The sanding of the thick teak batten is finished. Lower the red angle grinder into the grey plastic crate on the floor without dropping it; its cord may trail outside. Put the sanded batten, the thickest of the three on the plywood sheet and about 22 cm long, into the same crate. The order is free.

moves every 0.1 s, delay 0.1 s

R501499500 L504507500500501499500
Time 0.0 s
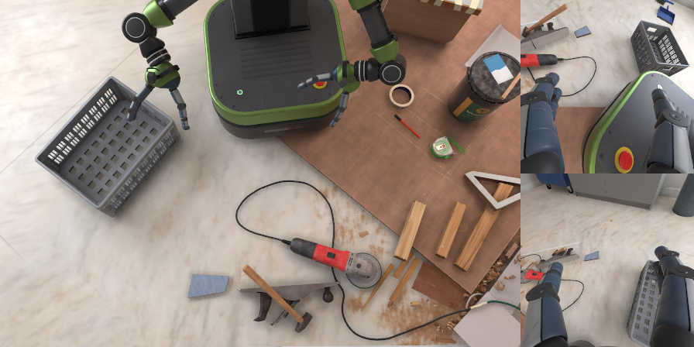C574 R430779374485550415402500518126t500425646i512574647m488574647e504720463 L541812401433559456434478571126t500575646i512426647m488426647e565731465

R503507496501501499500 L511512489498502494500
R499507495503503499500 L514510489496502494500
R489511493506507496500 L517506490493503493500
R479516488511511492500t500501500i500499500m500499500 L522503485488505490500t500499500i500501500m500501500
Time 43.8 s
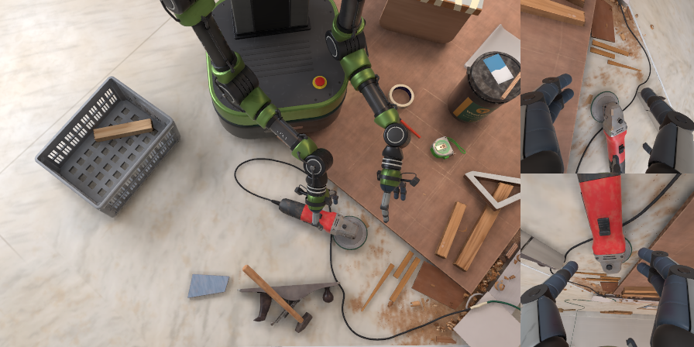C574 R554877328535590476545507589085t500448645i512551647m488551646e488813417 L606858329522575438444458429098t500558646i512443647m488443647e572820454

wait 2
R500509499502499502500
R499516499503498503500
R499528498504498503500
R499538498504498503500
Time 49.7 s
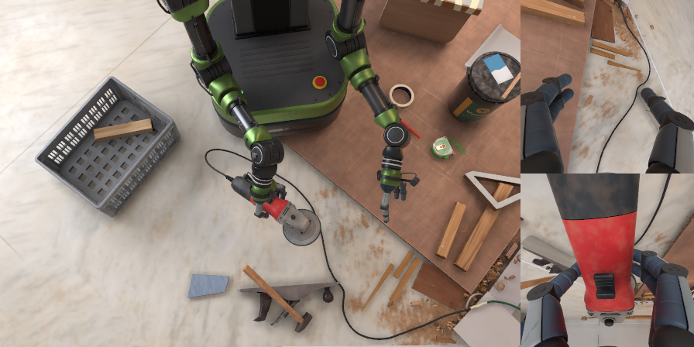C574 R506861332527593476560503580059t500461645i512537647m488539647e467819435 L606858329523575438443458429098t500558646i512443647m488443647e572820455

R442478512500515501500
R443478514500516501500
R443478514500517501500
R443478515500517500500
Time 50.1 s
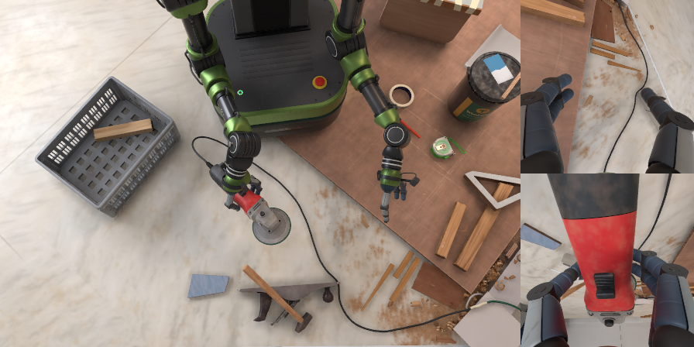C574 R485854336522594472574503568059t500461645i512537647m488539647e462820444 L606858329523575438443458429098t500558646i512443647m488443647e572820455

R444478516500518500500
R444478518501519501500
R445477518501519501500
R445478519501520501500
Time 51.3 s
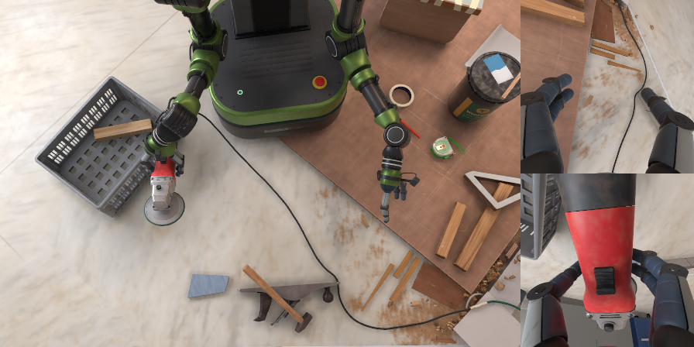C574 R422840357497594465600502496060t500461645i512537647m488539647e466819455 L606858329523575438443459429098t500558646i512443647m488443647e572820454

R452497524501525501500
R454497524501525501500
R456498523501525502500
R457498523501525502500
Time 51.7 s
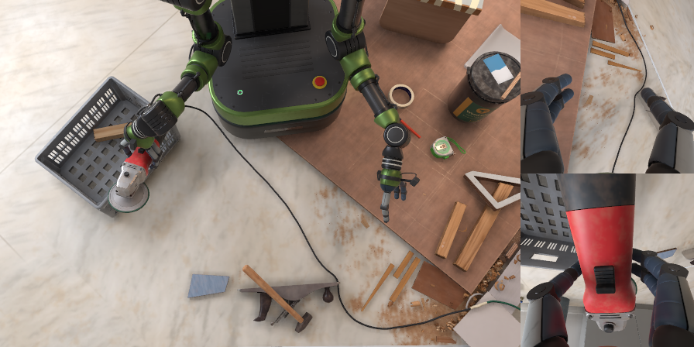C574 R404841366486594468594502465060t500461645i512537647m488539647e468819452 L606858329523575438443459429098t500558646i512443647m488443647e572820454

R458498523501525501500
R460497523501525501500
R461497522501525501500
R463497522501525501500
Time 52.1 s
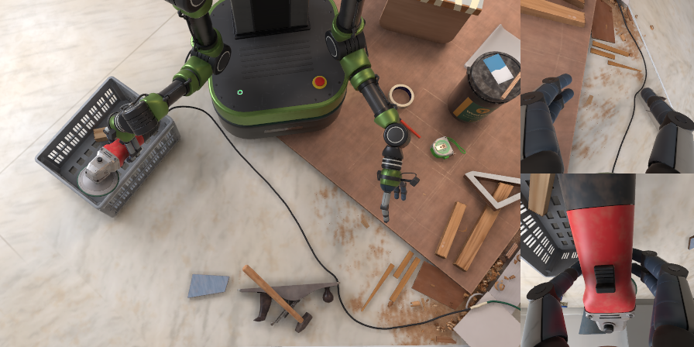C574 R387842375476594474578502437060t500461645i512537647m488539647e466820445 L606858329523575438443459429098t500558646i512443647m488443647e572820454

R463498522500524501500
R464499522500524501500
R466501521500523501500
R471504518501520501500
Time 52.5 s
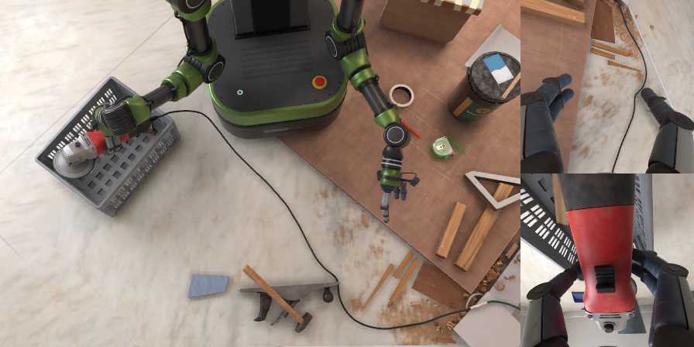C574 R373843383469594483554502416060t500461645i512537647m488539647e460820438 L606858329523575438443459429098t500558646i512443647m488443647e572820454

R478507514501517501500
R487509509501511501500
R494508505501507500500
hold
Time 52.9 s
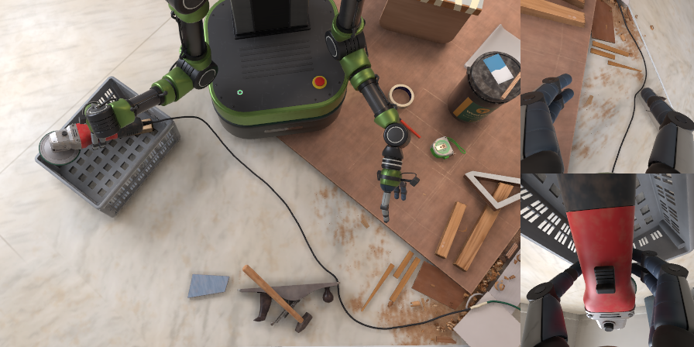C574 R364847389466593491534503406060t500461645i512537647m488539647e455819434 L606858329523575438443459429098t500558646i512443647m488443647e572820454

R500498500500501500500
hold
hold
hold
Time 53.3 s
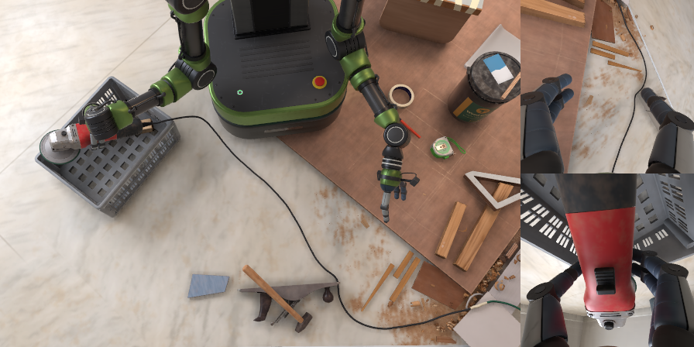C574 R363849390466594492531503405060t500461645i512537647m488539647e455819434 L606858329523575438443459429098t500558646i512443647m488443647e572820454

hold
hold
R502493500
R502492500
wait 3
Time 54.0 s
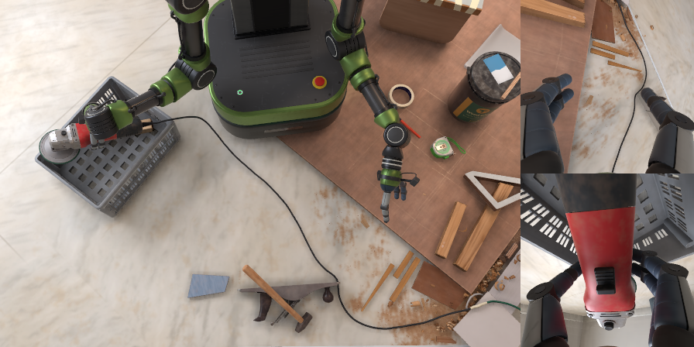C574 R363849390466594492531503405060t500461645i512537647m488539647e455819434 L606858329523575438443459429098t500558646i512443647m488443647e572820454

R501498500
R500503500500499500500
R500513501
R500522501500498500500
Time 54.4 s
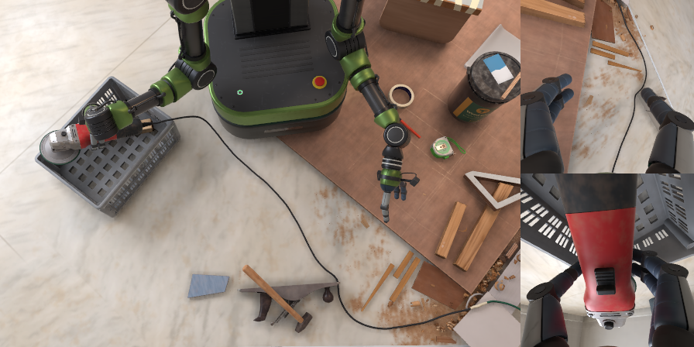C574 R362851390466594492532503405060t500461645i512537647m488539647e455819434 L606858329523575438443459429098t500558646i512443647m488443647e572820454

R501532501
R501539500
R502543500
R502544500
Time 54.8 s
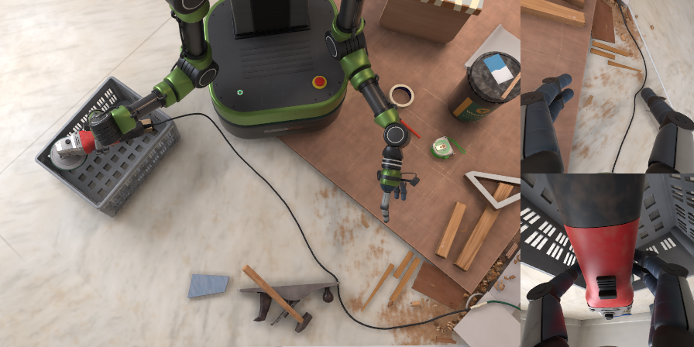C574 R362864390467594491533503406060t500461645i512537647m488539647e456819435 L606858329523575438443459429098t500558646i512443647m488443647e572820454

R502544501
R502543500
R502541500
R501537500
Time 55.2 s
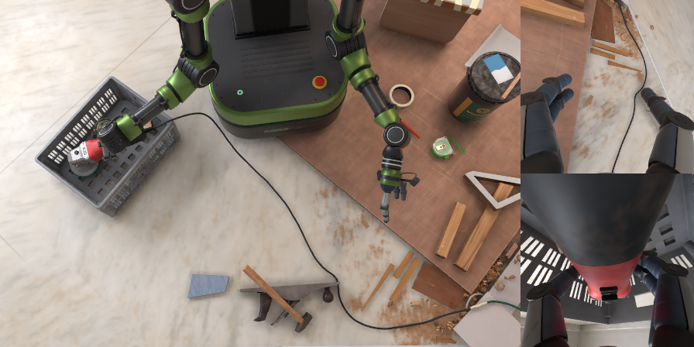C574 R362882390467594492533503406060t500461645i512537647m488539647e456819436 L606858329523575438443459429098t500558646i512443647m488443647e572820454

R501532501
R502529501
R502525501
R501515500
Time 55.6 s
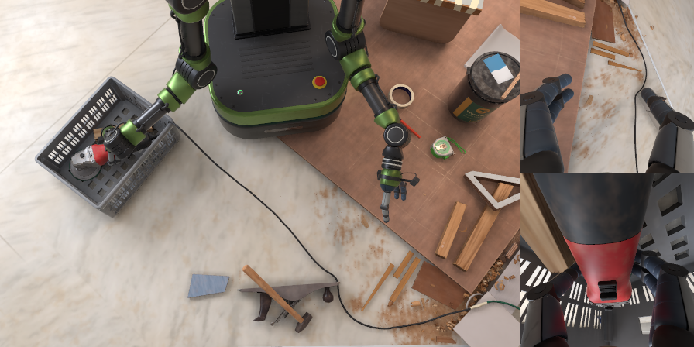C574 R362895390466594491533503406060t500461645i512537647m488539647e455819434 L606858329523575438443459429098t500558646i512443647m488443647e572820454

R502511500
R502511501
R501508499
hold
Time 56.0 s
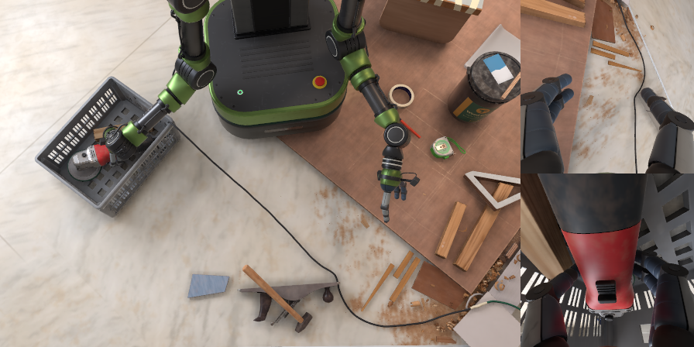C574 R363899391467594491533503406059t500462644i512537647m488539646e455819434 L606858329523575438443459429098t500558646i512443647m488443647e572820454

hold
hold
L499504499
hold
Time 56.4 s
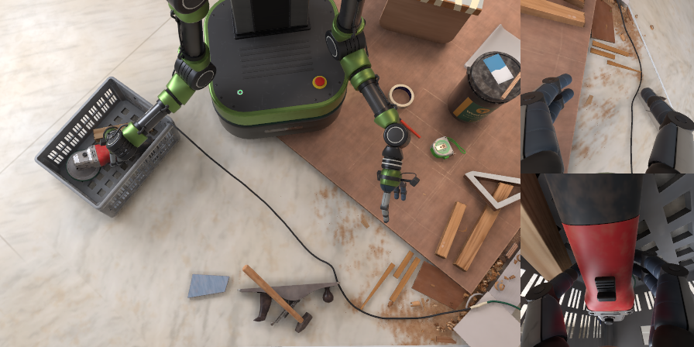C574 R362899390466594491533503406059t500462644i512537647m488539646e454819434 L606858329523575438443458429098t500558646i512443647m488443647e572820454

hold
hold
hold
hold
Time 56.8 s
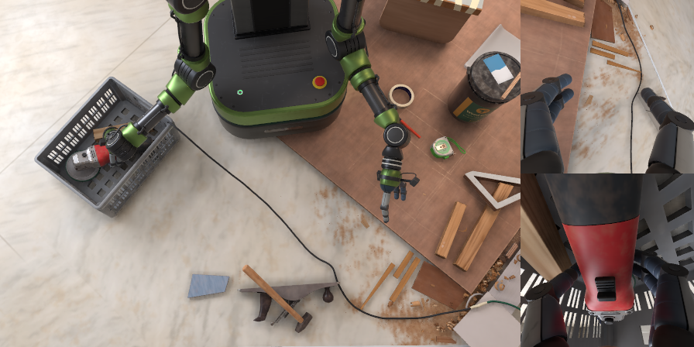C574 R362899390466593491533503406059t500462644i512537647m488539646e454819433 L606858329523575438443458429098t500558646i512443647m488443647e572820454

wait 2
R502503501
R502504501
R502505501
R501508501t500520497i500483497m500484498
Rt500507499i500494499m500494499
R501506500t500499500i500501500m500501500
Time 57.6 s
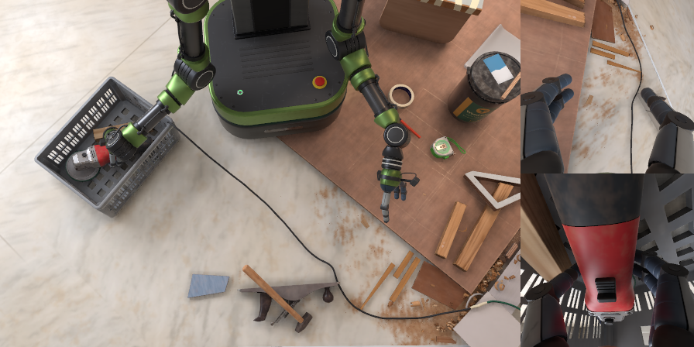C574 R362899390466594491533503406059t500462644i512536647m488539646e454819433 L606858329523575438443458429098t500558646i512443647m488443647e572820454

Rt500497500i500503500m500503500
Rt500496500i500505500m500504500
Rt500495500i500505500m500504500
Rt500492500i500510500m500507500
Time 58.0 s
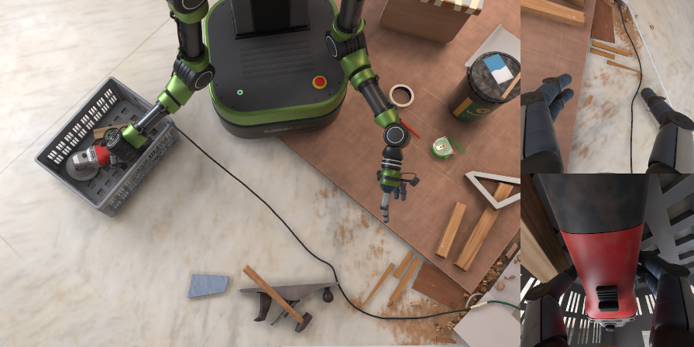C574 R362901390466594491533503406063t500460644i512538647m488541646e453819433 L606858329523575438443458429098t500558646i512443647m488443647e572820454

Rt500493501
hold
hold
hold
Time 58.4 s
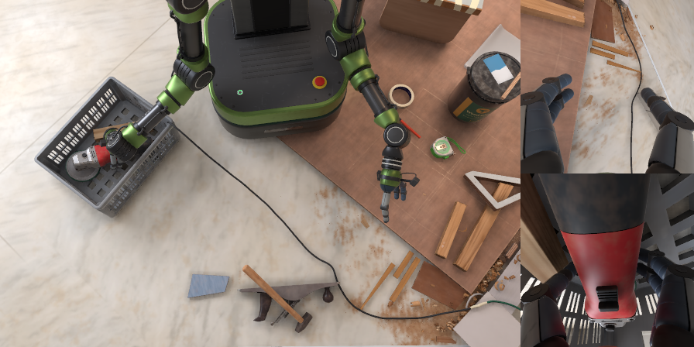C574 R362901390466594491533503406079t500451645i512548647m488548646e453819433 L606858329523575438443458429098t500558646i512443647m488443647e572820454

R501496500
R501490500
R501479500
R501468500
R500456500
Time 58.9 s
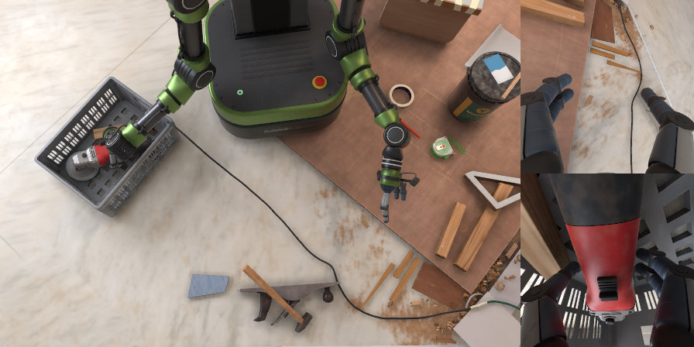C574 R362897390466594491533503406080t500451645i512548647m488548646e454819434 L606858329523575438443458429098t500558646i512443647m488443647e572820454

R500446500
R500440500500499501500
R501436500
R501434499
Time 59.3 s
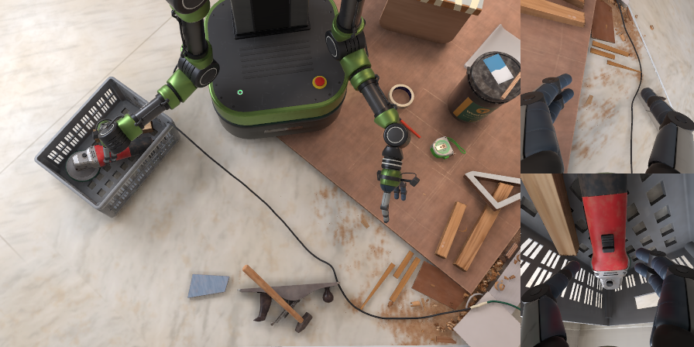C574 R362879390466594491533503406080t500451645i512548647m488548646e457819436 L606858329523575438443459429098t500558646i512443647m488443647e572820454

R501434499
R501439499500499501500
R501447500
R501460500
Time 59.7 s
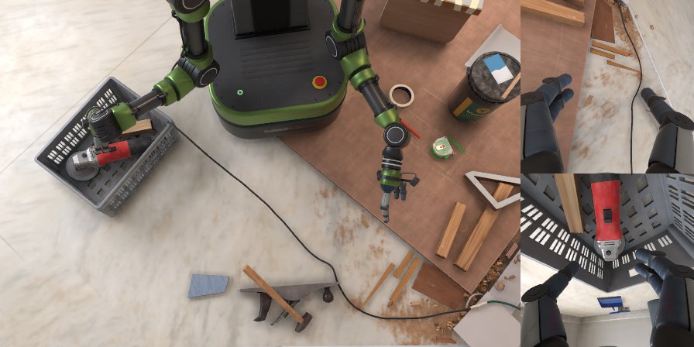C574 R362855390465593490534503406080t500451645i512548647m488548646e457819436 L606858329523575438443458429098t500558646i512443647m488443647e572820454

R500473499
R500486499
hold
hold
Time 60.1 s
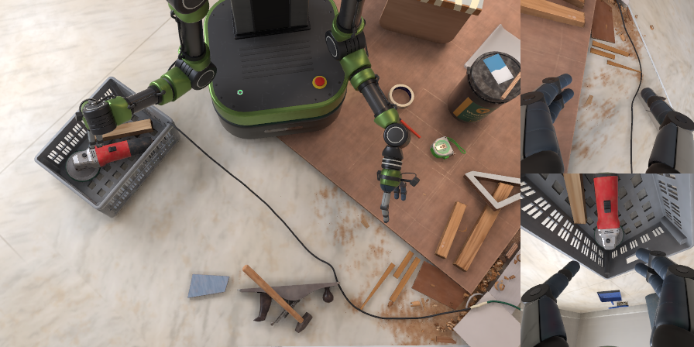C574 R362843390465593490535503406080t500451645i512548647m488548646e454819433 L606858329523575438443458429098t500558646i512443647m488443647e572820454

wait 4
R501501500
hold
hold
hold
R501500499 L499508500503502499500
L500513501505503497500
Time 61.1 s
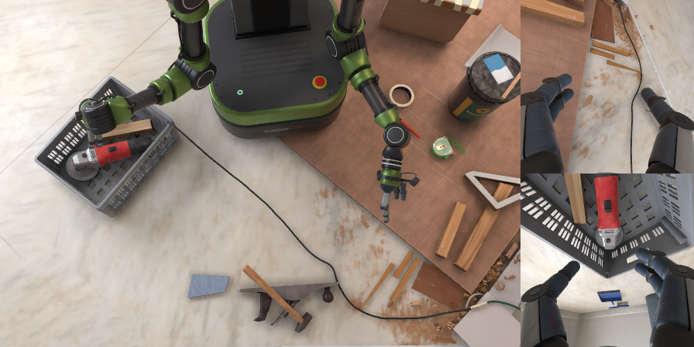C574 R362844390465593490535503406080t500451645i512548647m488548646e454819434 L606858329523575438443459429098t500558646i512443647m488443647e572820454

L500522503510504494500
L500530505513506491500
L500536506517507487500
L500540508519509485500
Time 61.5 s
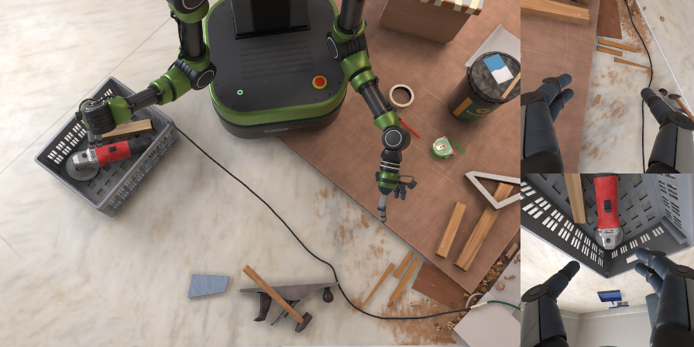C574 R362844390465593490535503406080t500451645i512548647m488548646e454819434 L606865331527580446436473428098t500558646i512443647m488443647e573820452

L501543509521509483500
L500544509521509483500
L500543508520509482500
L500543508519510482500
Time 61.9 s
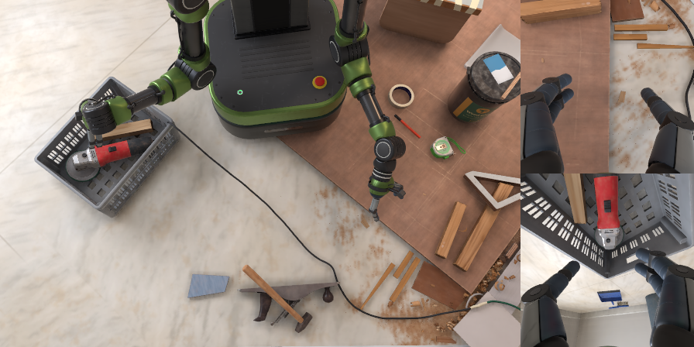C574 R362844390465593490535503406080t500451645i512548647m488548646e454819434 L606880335540584464427506432098t500558646i512443647m488443647e575819446

L500543507517509484500
L499543505514508486500
L499541503510506490500
L499537501507504494500
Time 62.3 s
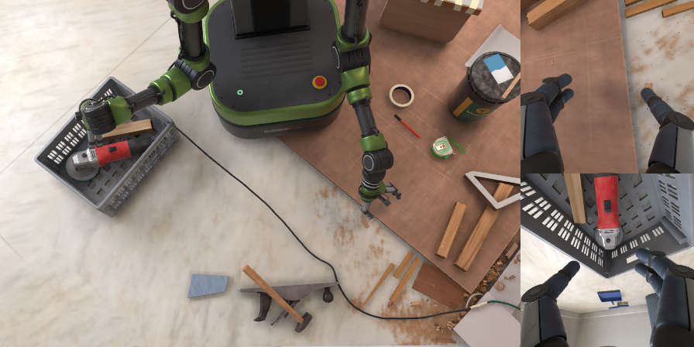C574 R362844390465593490535503406080t500451645i512548647m488548646e454819434 L607892338553581475425531442098t500558646i512443647m488443647e576819441

L499530500
L499523498
L499516498
L499512498
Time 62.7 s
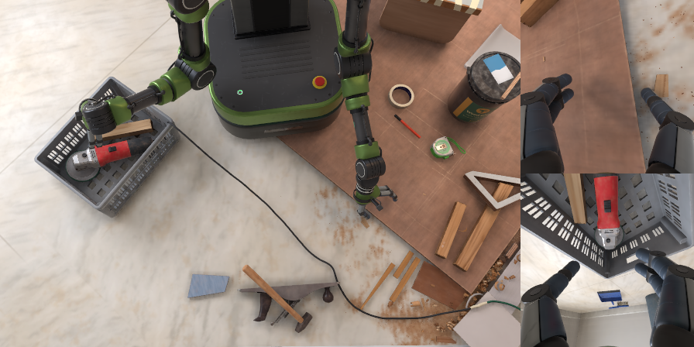C574 R362844390465593490535503406080t500451645i512548647m488548646e454819434 L607902338557579478426539446097t500558646i512443647m488443647e577818436

hold
Lt500504500
Lt500505500
Lt500506500
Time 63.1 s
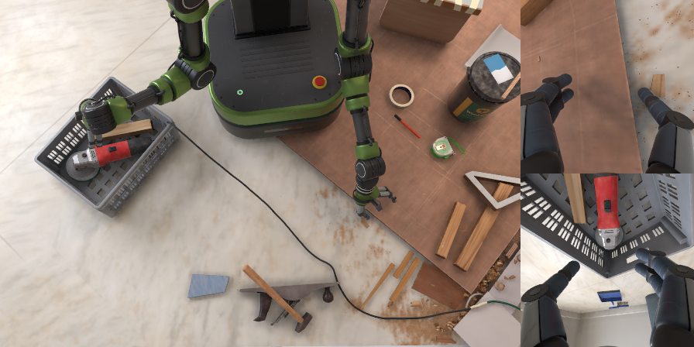C574 R362844390465593490535503406080t500451645i512548647m488548646e454819434 L606903338556579476425537446094t500554646i512443647m488443647e577818435

Lt500507500
L501510501t500508500
L500509502t500508499
L498508502t500508499
L495507502
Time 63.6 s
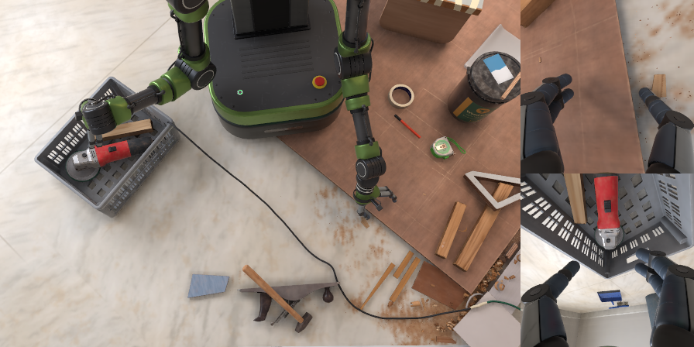C574 R362844390465593490535503406080t500451645i512548647m488548646e454819434 L607903338556579476425538446095t500556646i512443647m488443647e577818436

L491506500t500508499
L488505497
L486506494t500508498
L485506492t500508498
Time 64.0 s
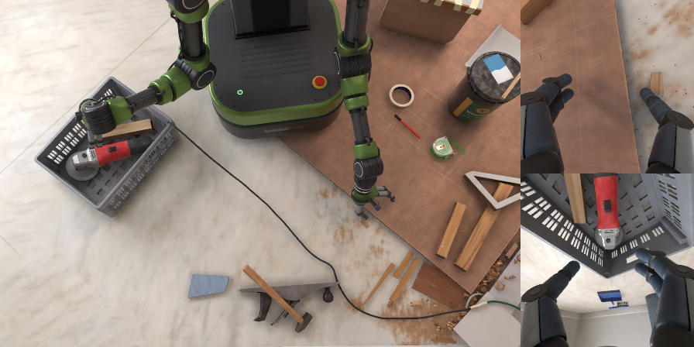C574 R362844390465593490535503406080t500451645i512548647m488548646e454819434 L604902338557579477425538445097t500557646i512443647m488443647e576818435

L485506491
L485506491
L486506492
L488506493
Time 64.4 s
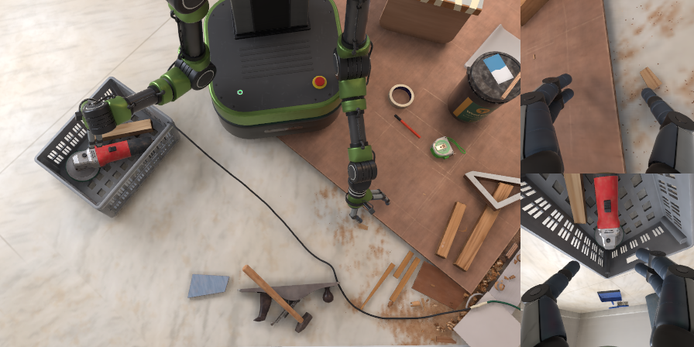C574 R362844390465593490535503406080t500451645i512548647m488548646e454819434 L599902335557579477425538446099t500559645i512443647m488443647e575818433

L491506494
L494506496
Lt500505499
hold
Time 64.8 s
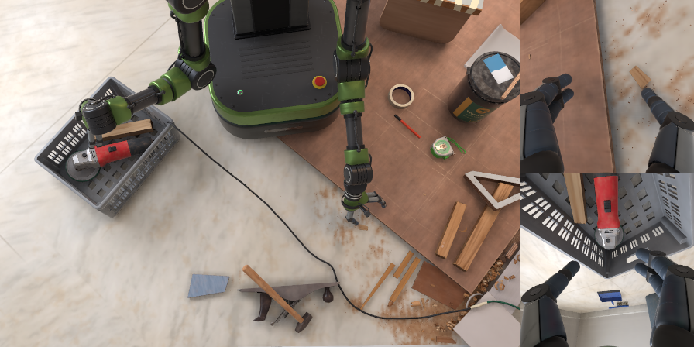C574 R362844390465593490535503406080t500451645i512548647m488548646e454819434 L596902333557579477425538446099t500559645i512443647m488443647e575817432

hold
L499505503501499500500
L498504506501496500500t500505499
L498502510501491500500t500504499
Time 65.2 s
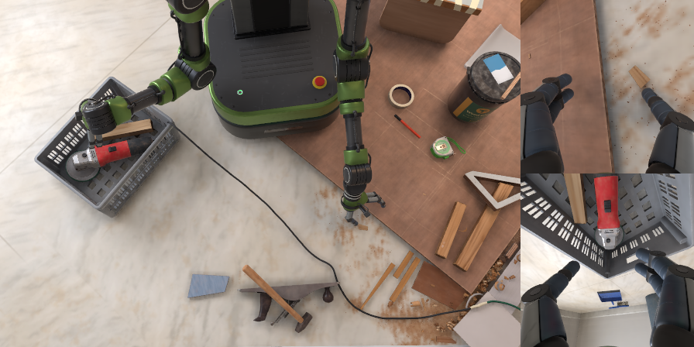C574 R362844390465593490534503406080t500451645i512548647m488548646e454819434 L596902333557579478426538445100t500560645i512443647m488443647e575817432

L499501512501487500500
L502501510501483500500t500499500
L504502507500482501500t500497501
L504505502500486501500t500496501
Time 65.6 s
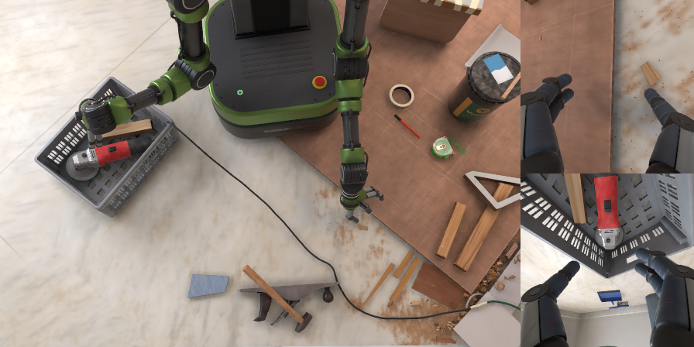C574 R362844390465593490534503406080t500451645i512548647m488548646e454819434 L596902338561579489437539433102t500563644i512443647m488443647e574818433

L502507498501491500500t500496501
L499507492501496500500
L497506489
L497505486
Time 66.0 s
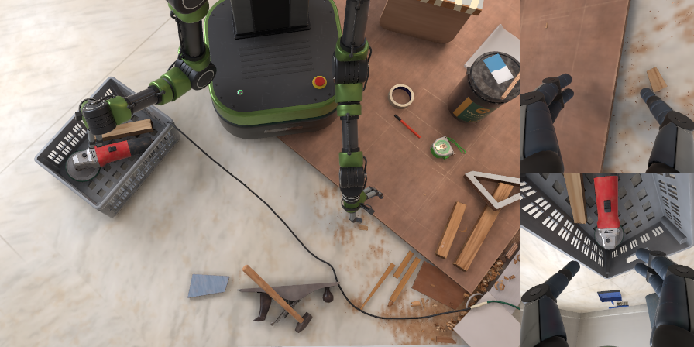C574 R362844390465593490535503406080t500451645i512548647m488548646e454819434 L597902337561579496446539425096t500556646i512443647m488443647e574816428

L497505485
L497505487t500504500
L498505490
Lt500505499
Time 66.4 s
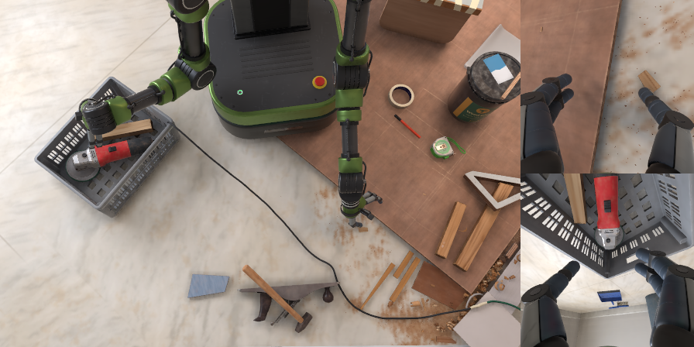C574 R362844390465593490535503406080t500451645i512548647m488548646e454819434 L596903333561579496446539425094t500555646i512443647m488443647e574815424

L499505496t500506499
Lt500506499
Lt500507499
hold
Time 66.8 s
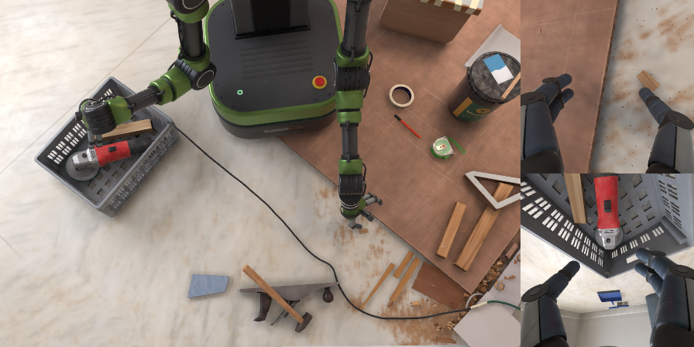C574 R362844390465593490535503406080t500451645i512548647m488548646e454819434 L596902332561579496446538425095t500556646i512443647m488443647e574815423

Lt500507499
hold
Lt500507499
Lt500507498
L499504500t500507498
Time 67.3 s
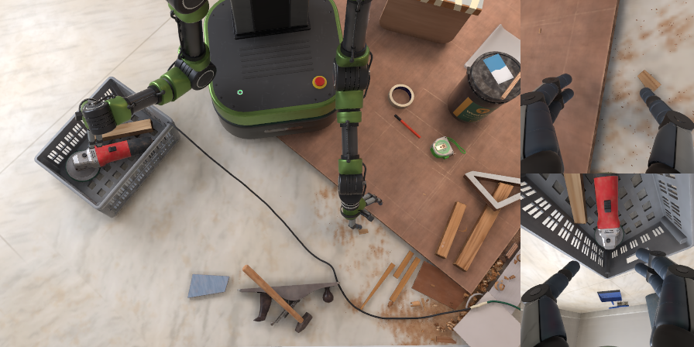C574 R362844390465593490534503406080t500451645i512548647m488548646e454819434 L596902332561579496446538425096t500557646i512443647m488443647e574815423

L499501500
L500494501t500505499
L501483502499502501500t500502500
L503472502498503501500t500496501
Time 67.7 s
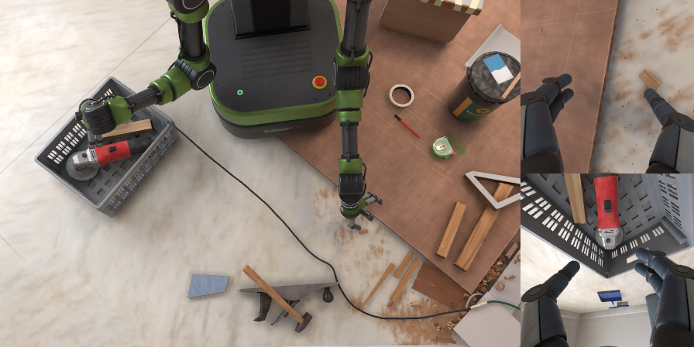C574 R362844390465593490534503406080t500451645i512548647m488548646e454819434 L596901332561579496446539426103t500563644i512443647m488443647e574815424

L505462502496504502500t500495501
L506454502495505502500t500495501
L506449502494506503500
L507447502493506503500
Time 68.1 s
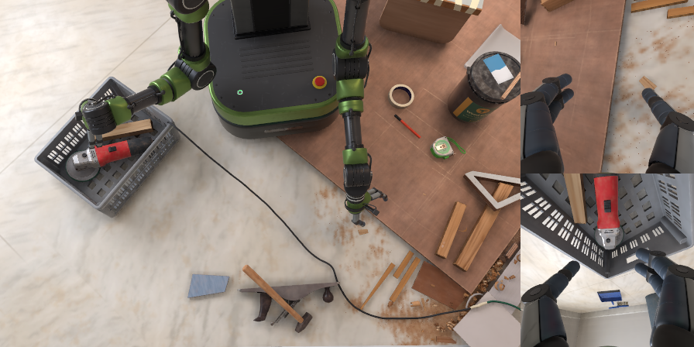C574 R362844390465593490535503406080t500451645i512548647m488548646e454819434 L597888333559580490442534426099t500559645i512443647m488443647e574818435

L507447501493507503500
L507450501493506502500
L507454501494506502500
L506464501495505501500
